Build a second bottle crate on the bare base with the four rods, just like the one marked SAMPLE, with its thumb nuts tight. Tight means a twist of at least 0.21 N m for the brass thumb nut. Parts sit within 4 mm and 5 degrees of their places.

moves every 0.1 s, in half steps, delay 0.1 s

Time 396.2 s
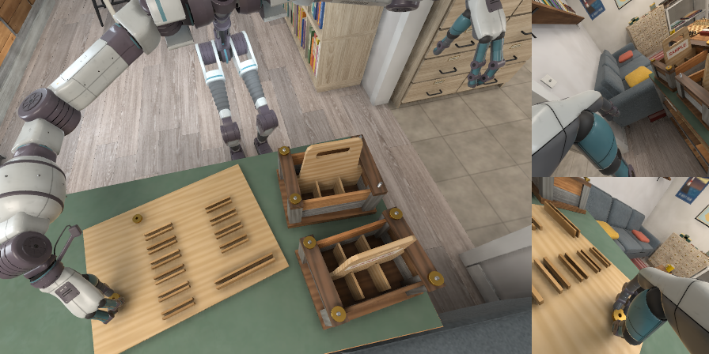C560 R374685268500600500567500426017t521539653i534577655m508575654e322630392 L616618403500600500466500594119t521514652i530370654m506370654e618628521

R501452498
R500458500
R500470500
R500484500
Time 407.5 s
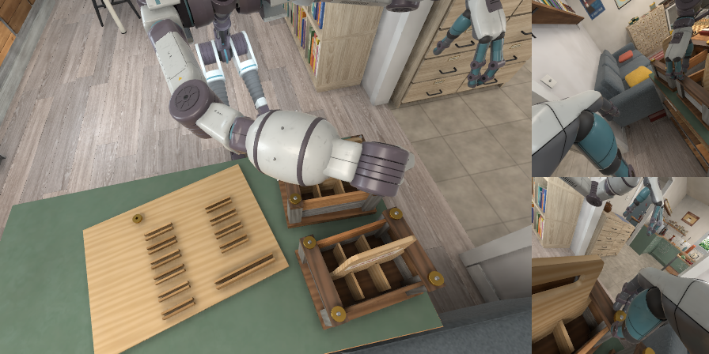C560 R561650334504600502577495563021t522536655i534575655m509578655e446614370 L616618403500600500466500594119t521514652i530370654m506370654e618628521

R501500498498516508500t501525490i498494496m499492495
R500500500498538503500t501530488i498488495m499487494
R499498502500552500500t501529489e422512471
R501496503502560497500t501530489i498487496m499484494
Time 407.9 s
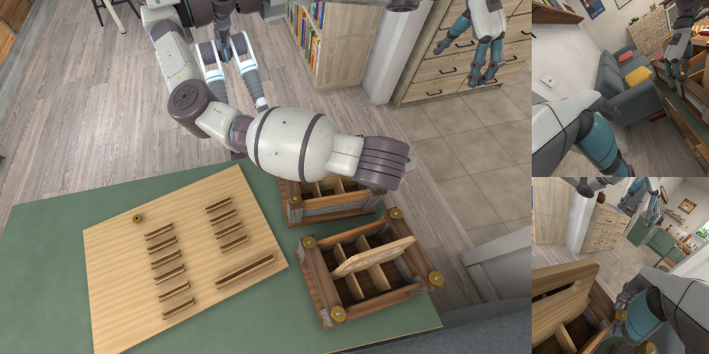C560 R560650334500600500587500549018t523539652i533576653m509580653e445613370 L616618403500600500466500594119t521514652i530370654m506370654e617628521

R502496504502564497500e422498475
R502496504500566496500
R502496504500564496500m500485494
R502496501502564497500e458468489
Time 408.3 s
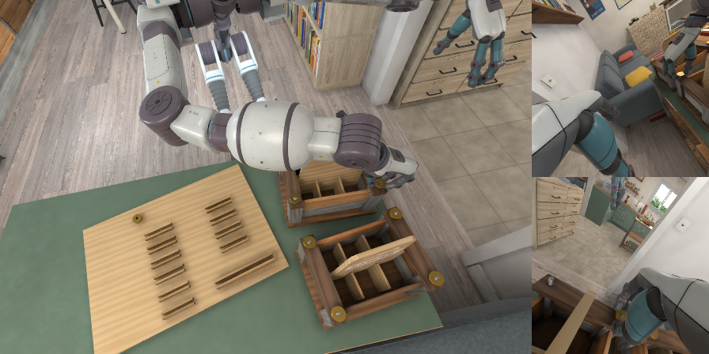C560 R561650334502600500600498503018t523539653i533575653m508579654e429613364 L616618403500600500466500594119t521514652i530370654m506370654e618628521

R503496499501564498500
R503496499498566499500
R502494497498568499500
R503494495498570499500e516460505
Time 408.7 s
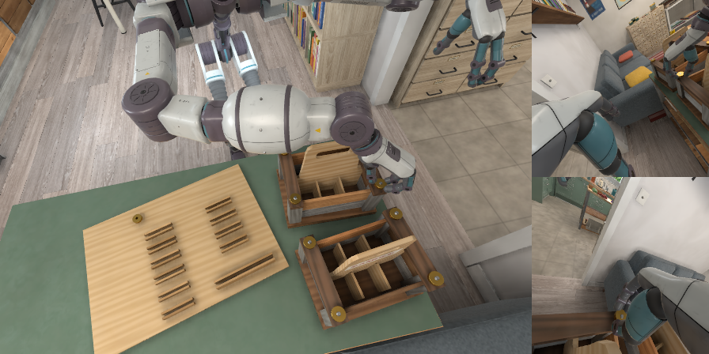C560 R561650334503600499589497455018t522539653i533575653m509579654e423605363 L616618403500600500466500594119t521514652i530370654m506370654e617628522

R501494494498574499500t500531488
R500492496498576499500
R499492497499576502500e557470517
R500494500499576502500e566468522
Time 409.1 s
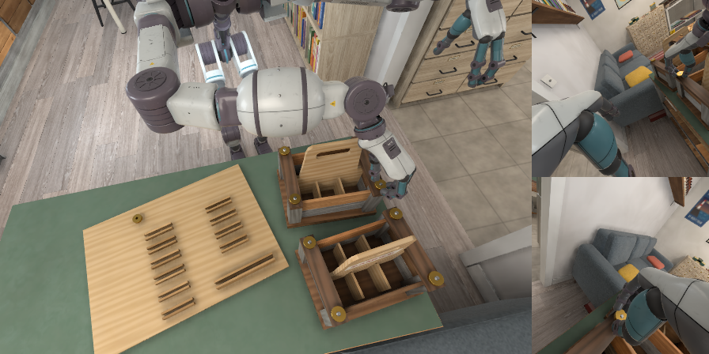C560 R561650333503600498552497415018t522539652i533575653m509580654e428599364 L616618403500600500466500594119t521514652i530370654m506370654e618628521

R499494502499576502500
R499494506500576504500
R498494508501576505500e587490537
R498496508502574504500t501523492i499490497m499486495e588494539
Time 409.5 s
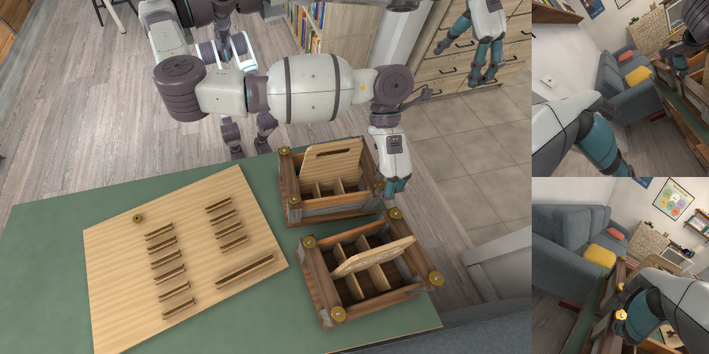C560 R562650333502600498498498400018t521540652i533575653m509581654e443596369 L616618403500600500466500594119t521514652i530370654m506370654e618628521

R496496507502574504500t500509497i499496499m500494498e586502543
R496496507502572504500t500499500i499500500m501500500
R498498503502546504500i499500500m500501500
R500502500503518502500t499500500i500500499
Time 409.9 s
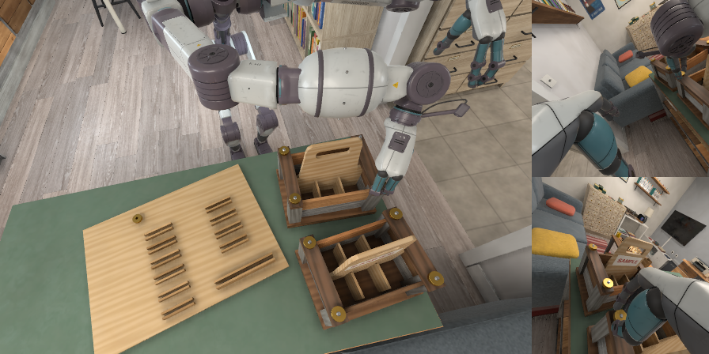C560 R562650334500600499448499414021t522538653i533577654m510582655e461596378 L616618403500600500466500594119t521514652i530370654m506370654e618628521

R498502499t499500499i500500499m499500499
Rt500498500i500502500m500502500
Rt500493500i500507501m500506500
Rt500489500i500512500m500507500
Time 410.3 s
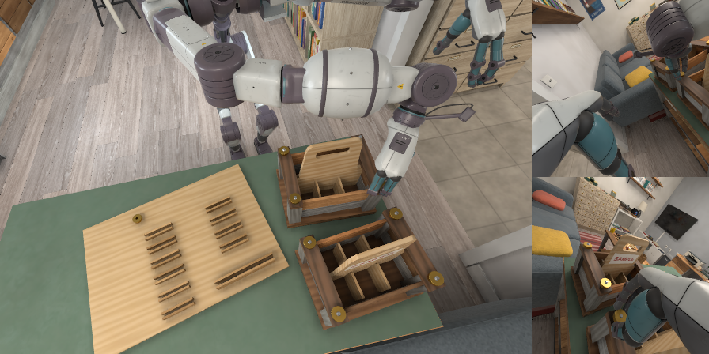C560 R562650333500600500445500416025t521536653i533579654m509583654e464597380 L616618403500600500466500594119t521514652i530370654m506370654e617628521

Rt500491500i500509500
Rt500496500i500504500m500501500
R499500502500482500500
R498500503500446500500t500501501
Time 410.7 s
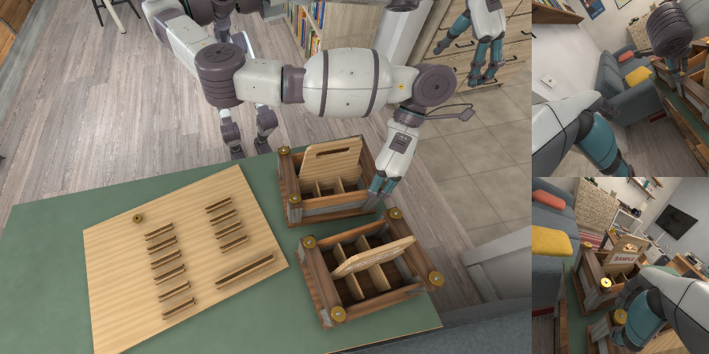C560 R562650334500600500447500415042t521527653i533589654m509589654e464597380 L616618403500600500466500594119t521514652i530370654m506370654e617628521

R494500506497416501500e403486448
R493498505498400499500e388486446
R494496503498394499500e383498451
R496492500498394496500
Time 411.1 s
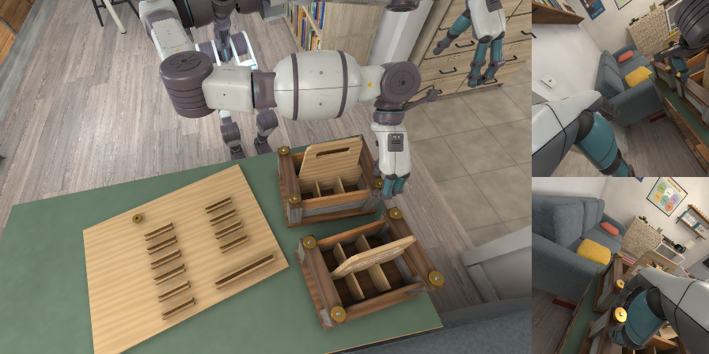C560 R561650334499600498508498400040t521528654i533588654m509588654e447595371 L616618403500600500466500594119t521514652i530370654m506370654e617628522

R498496496498398496500e399518467
R499496490500404496500
R500498488500412496500e437518484
R501500491502424497500e464518491
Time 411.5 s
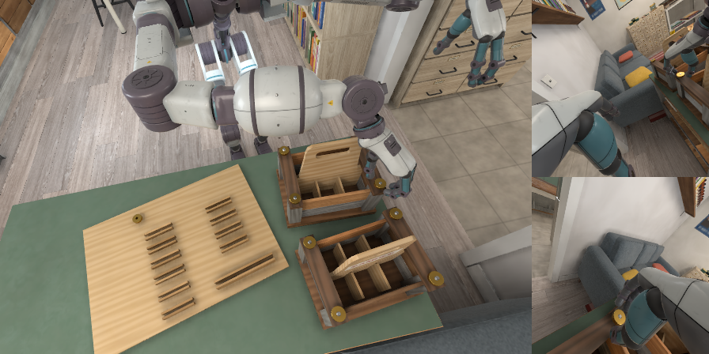C560 R561649334501600495573496432040t521528654i533588654m509588654e427598364 L616618403500600500466500594119t521514652i530370654m506370654e617628522

R501498494502430497500e478532494
R503502499504432498500
R500504500504432498500
R501504503504430498500
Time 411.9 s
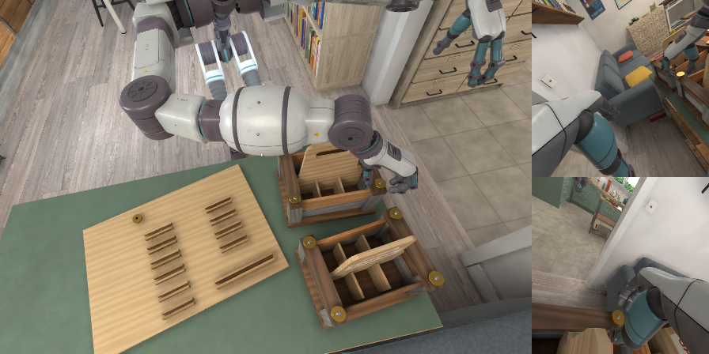C560 R561649333503600497598496478040t521528654i533588654m509588654e423603363 L616618403500600500466500594119t521514652i530370654m506370654e618628521

R502504504503430499500
R501502505503428499500t500504499i500498500m500497500e562530517
R500502507503424499500t500507499i500495500m500494500
R500502504502426501500t500510500i500492500m500491500
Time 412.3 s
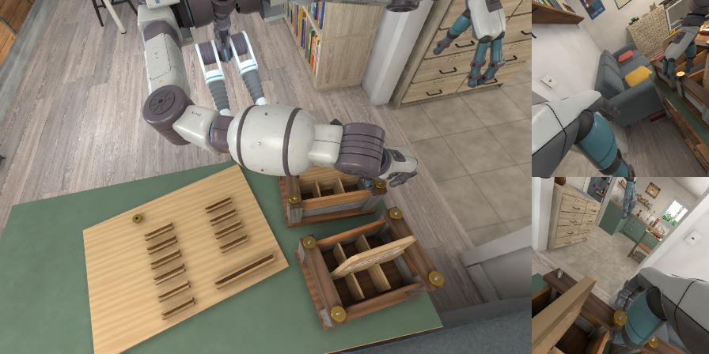C560 R561649334505600500595495532037t521529653i533587654m509587654e431613365 L616618403500600500466500594119t521514652i530370654m506370654e617628521

R500504504500434504500t500510500i500490500m500489500e599480537
R500500500499452506500t500497500i500489500m500490500
R502498497496476507500t500505498i500501500m500500499
R500500496496502507500t501518494i499498498m499495496e511484504
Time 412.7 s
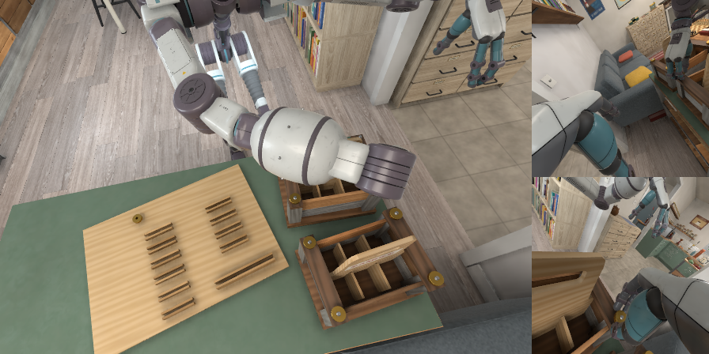C560 R561650334503600502574497568023t522533654i534575654m509577655e449611371 L616618403500600500466500594119t521514652i530370654m506370654e617628521

R498500496500528504500t502530490i498494496m499492494e464494482
R500498500502544501500t501521494i499494498m500493497
R500498504501552498500i499492498m500491497
R501496505501556498500t501521493i499489497m500489496
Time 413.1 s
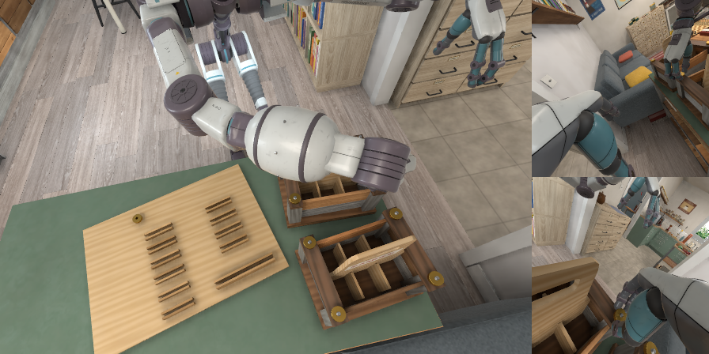C560 R560650333500600501587500549020t522538652i533579654m509578653e445609369 L616618403500600500466500594119t521514652i530370654m506370654e617628521

R501496505502562497500t502525491i498488496m499487495e422488475
R501498505500564496500t503529490i498487496m499486494
R501496505500562496500t503531489
R502496504502562497500t503531489i498487496m500485494e457460491
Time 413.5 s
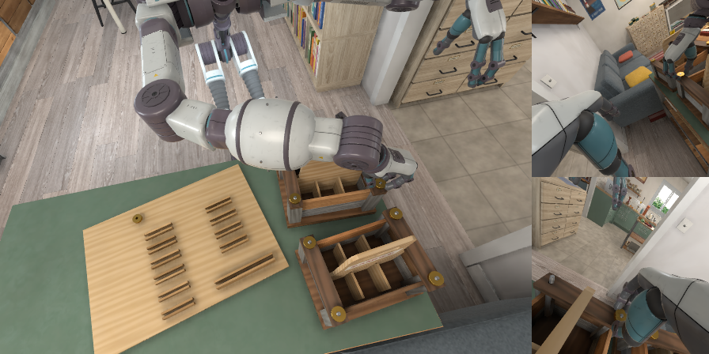C560 R560650334501600500600499505018t522538652i533577653m508578653e429607364 L616618403500600500466500594119t521514652i530370654m506370654e617628522

R503496502501562498500
R504496500498562499500
R503496499498562499500
R504494498498564499500e509450508
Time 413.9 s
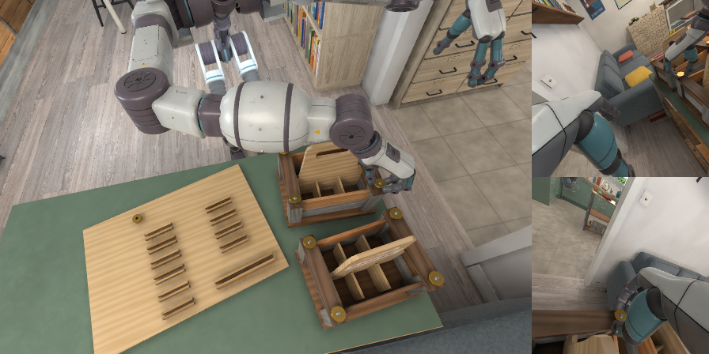C560 R561650334502600500591498459018t522539652i533577654m508577654e423598363 L616618403500600500466500594119t521514652i530370654m506370654e617628521

R505494496498570499500
R505492496497574501500
R502492497497574501500e552462518
R504492498497574501500e560464523
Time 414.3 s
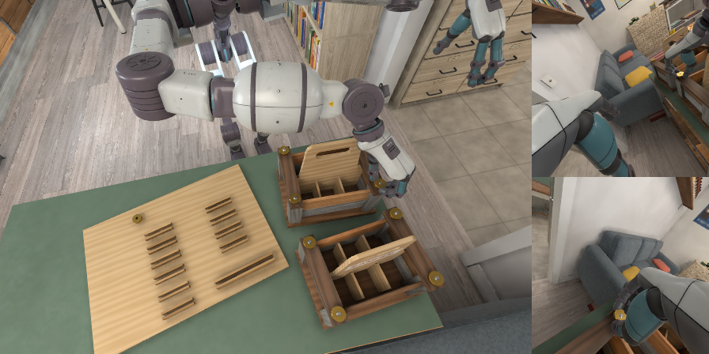C560 R561650334502600499559498419018t523538653i533576654m508577654e427590365 L616618403500600500466500594119t521514652i530370654m506370654e617628521

R503492499496574502500e570476527
R502494501498574503500t500531488i498487495e577484531
R501494503501574503500
R501494503501574503500
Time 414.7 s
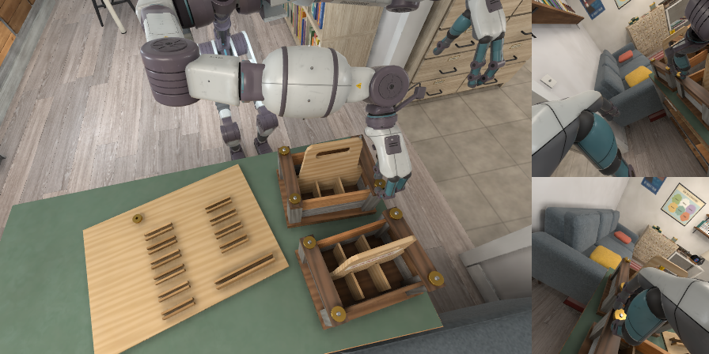C560 R561650334502600498507498400018t523539652i534577654m508577654e441585370 L616618403500600500466500594119t521514652i530370654m506370654e618628521

R502494504500574504500e587542534
R501496505500574504500t500517495i498492498m500492497
R500498504501572503500t501501500i500499500m500499500
R499498502501556503500t501499500i499500500m500500499
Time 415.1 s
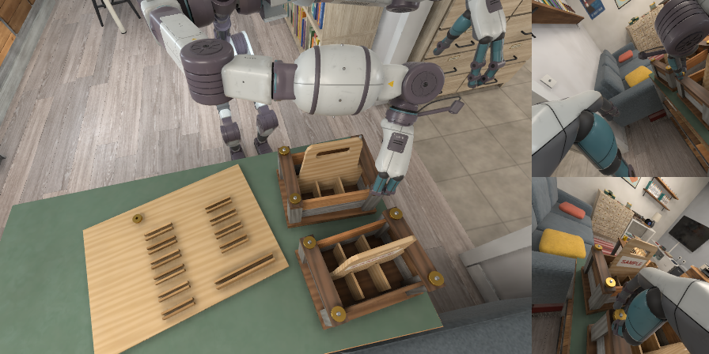C560 R561650334501600499454500411018t522539652i534578654m508578654e458591377 L616618403500600500466500594119t521514652i530370654m506370654e618628521

R500500500501530503500t500499500i500500499m500500499
R501500498i500500499m500500499
R499500497t500499500i500501500m500501500
R499500497500500500500t500496500i500504500m500504500
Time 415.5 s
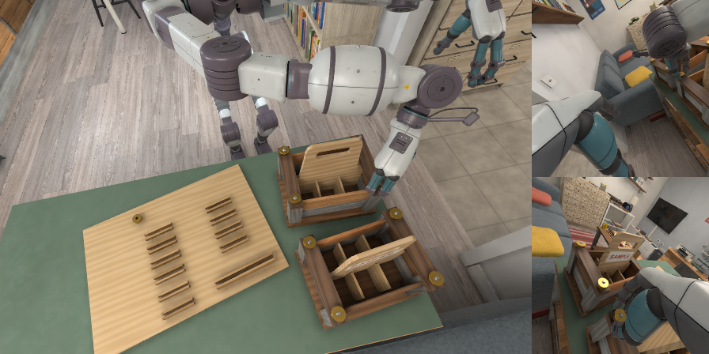C560 R562650334500600500437500422022t522537653i534579654m508579654e467594382 L616618403500600500466500594119t521514652i530370654m506370654e618628521

R500500500t500491500i499510501m500509501
Rt500490500m500509500
Rt500494500i499505500m500505500
Ri500501500
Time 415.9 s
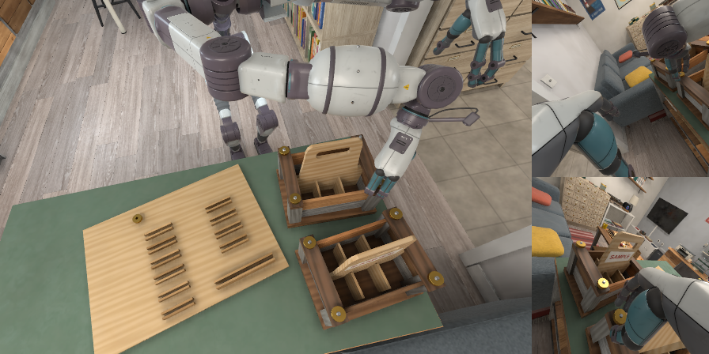C560 R562650334500600500437500422040t522528653i534588654m508588654e467594382 L616618403500600500466500594119t521514652i530370654m506370654e618628521

R499500502500476500500t500501500
R499500506500442500500
R494498506500414500500m501500500e402480446
R493496508498398499500e387478444
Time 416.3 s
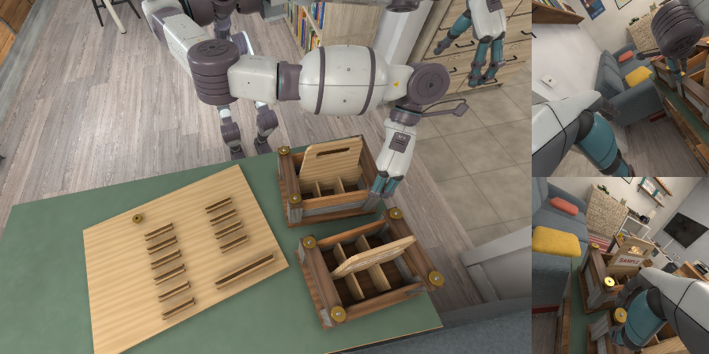C560 R562650334499600499462499407040t522528653i534588654m508588654e461593378 L616618403500600500466500594119t521514652i530370654m506370654e618628521

R494494503498392499500e382488448
R496494500497392498500
R499496495498396496500e392516463
R499496490499400495500
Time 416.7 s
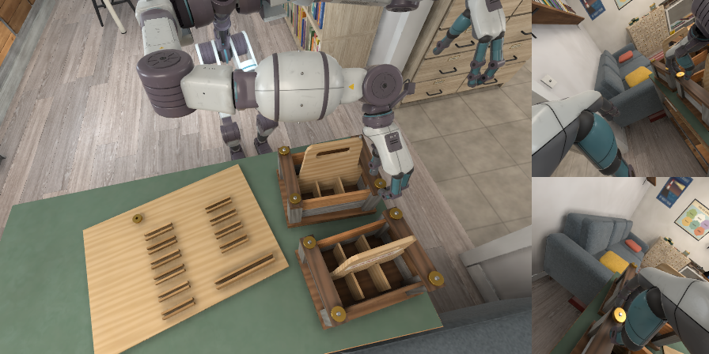C560 R561649335499600496540496408040t522528653i534588654m509588654e437591368 L616618403500600500466500594119t521514652i530370654m506370654e617628521

R499496490500410496500e430522480
R499500490502422497500e451522488
R502500492502430497500e470532492
R502502497502432497500e492546493
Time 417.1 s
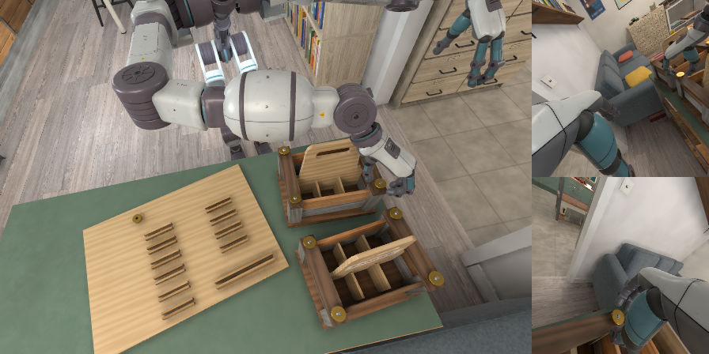C560 R561649333502600496587496450040t522528653i534588654m509588654e423595364 L616618403500600500466500594119t521514652i530370654m506370654e617628521

R503502499504432498500
R502502501504432498500
R500504504504432498500
R500504507503428499500t500502500i500498500m500497500
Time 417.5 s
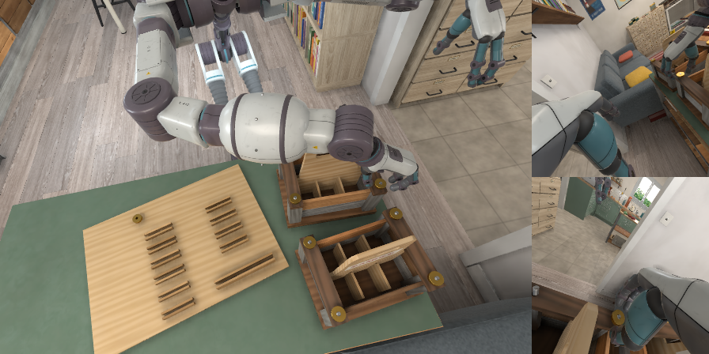C560 R561649333505600498600495499040t522528653i534588654m509588654e424605363 L616618403500600500466500594119t521514652i530370654m506370654e617628521

R501504505502422501500t500505500i500494500m500494500
R501504505502422501500t500509500i500491500m500491500
R500502504501430503500t499510500i500489500m500490500
R499502502500448504500t499510500i500490500m500490500
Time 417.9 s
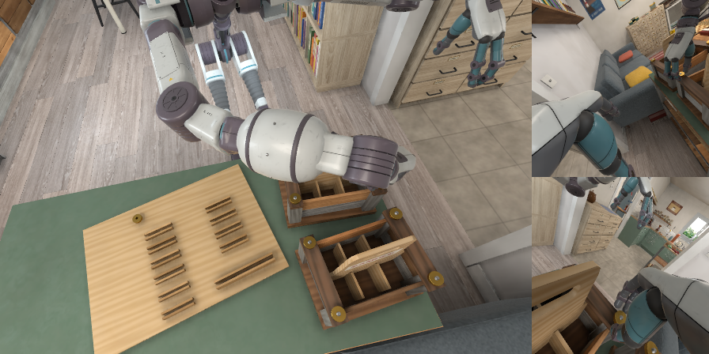C560 R561650334505600502585495552027t522534653i534581654m509581654e439613367 L616618403500600500466500594119t521514652i530370654m506370654e617628521

R501500498496474507500t500503499i499500499m499500499
R500500496496502507500t501515495i499497498m499495497
R500500496499528506500t502527490i498492496m499489494
R501500498501546503500t502530489i498488496m499487494e436504475
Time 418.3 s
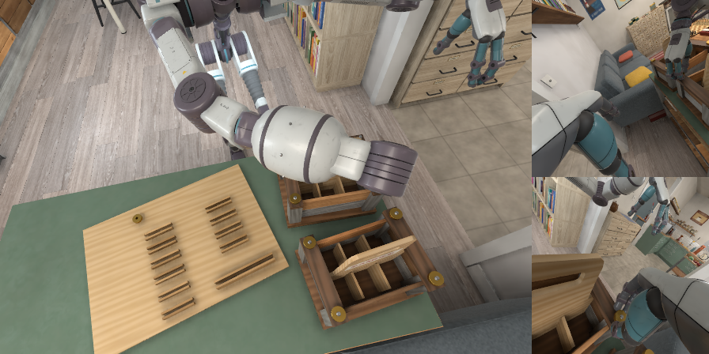C560 R560650334501600500578499562020t523537653i533577653m509579654e450611372 L616618403500600500466500594119t521514652i530370654m506370654e617628521

R501498503501556498500t501530489i498485495m499483493
R501498503500562496500
R501498503502564497500e421486477
R501498503502566497500
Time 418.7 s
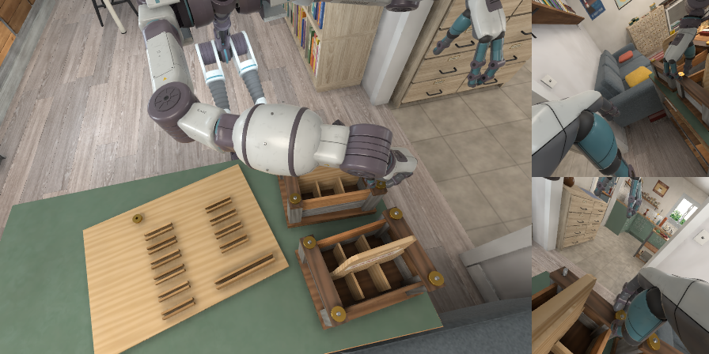C560 R561650334501600501597499524017t523539652i533574653m509578654e435611366 L616618403500600500466500594119t521514652i530370654m506370654e617628522

R502498501502564497500
R501498498499562497500
R499498497498562499500e477454496
R500498496498564499500
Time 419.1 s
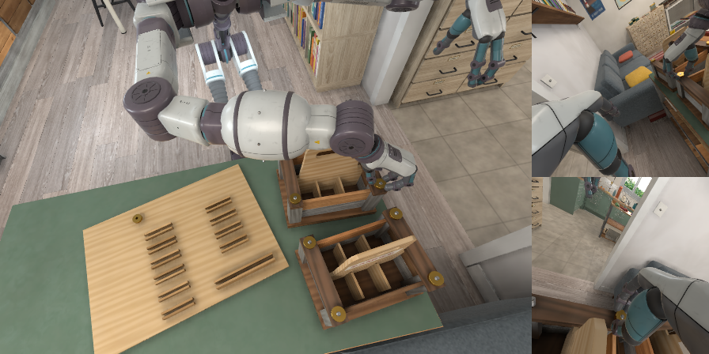C560 R561650334502600500597498476017t523539652i533574653m509578654e424605363 L616618403500600500466500594119t521514652i530370654m506370654e617628521

R501496494498566499500
R500494493498568499500e517456507
R500494493498572499500
R500494496498574499500e542460515
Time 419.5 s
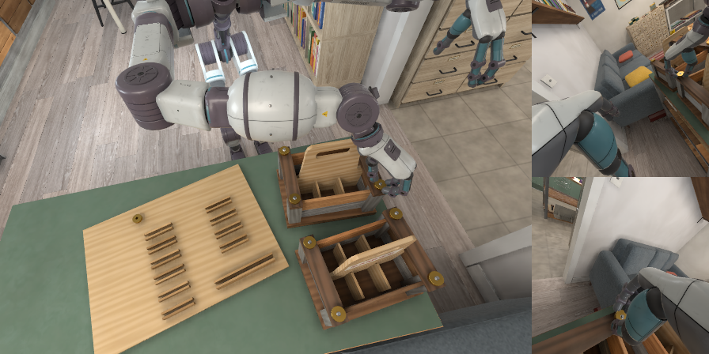C560 R561650333503600499573497432016t524539652i533574653m509578654e425595364 L616618403500600500466500594119t521514652i530370654m506370654e618628521

R500494500497576501500t500529489i498489496
R498494503499576502500
R499494506501576503500e576482528
R499494509501576503500
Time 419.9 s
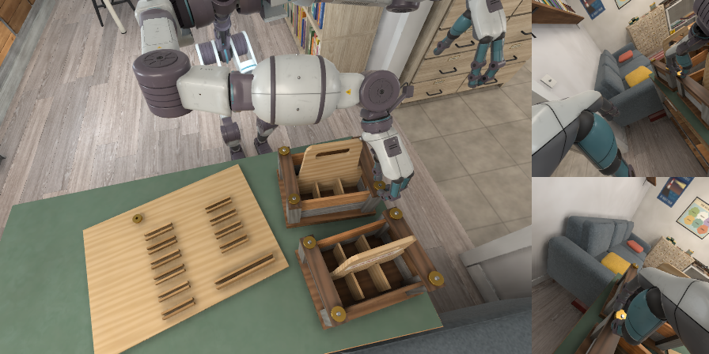C560 R561650333502600498525497403016t524540652i534574653m509579654e435590367 L616618403500600500466500594119t521514652i530370654m506370654e618628521

R498496511501574503500
R498496511501574503500e584526535
R499496509502576504500e592532541
R500500507502574504500t499516495i499493498m500490496e590528548
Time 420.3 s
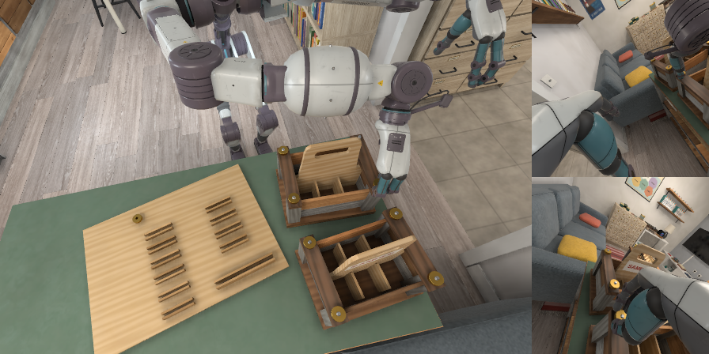C560 R561650334501600498469498405016t524540652i534574653m509579654e452591374 L616618403500600500466500594119t521514652i530370654m506370654e618628521

R499498506502568504500t500502500i500499500m500499500
R498498503502552501500t500499500i500501500m500501500
R500500500502526501500
R501502498502508501500t500500499i499501499m500500499
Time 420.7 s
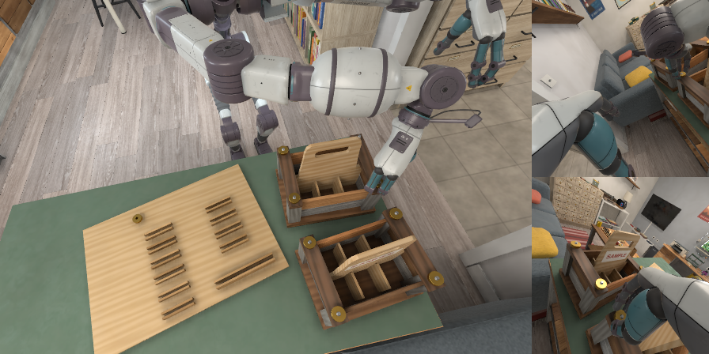C560 R561650334500600499431499428020t524538653i534576654m509581655e468596383 L616618403500600500466500594119t521514652i530370654m506370654e618628521

Ri500501500m500501500
Rt500497500i500505500m500504500
Rt499491500i500509501m500509500
Rt498489501i500510501m500507500
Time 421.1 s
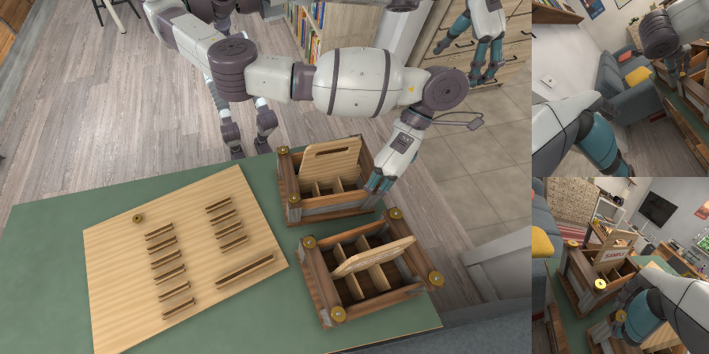C560 R562650333500600500430500429025t524536652i534579653m509583655e471597384 L616618403500600500466500594119t521514652i530370654m506370654e617628521

Rt498493501m500503500
Rt499498500
R502500501
Ri500501500
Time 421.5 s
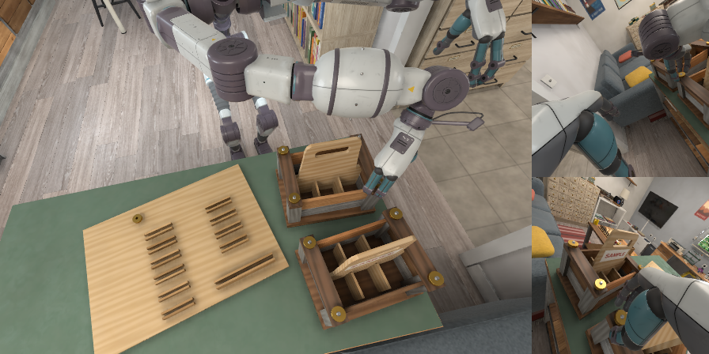C560 R562650333500600500430500428040t522527653i534587654m509588655e471597384 L616618403500600500466500594119t521514652i530370654m506370654e618628521

R502500501
hold
hold
R497500505500468500500e459488471
R495500509500436500500
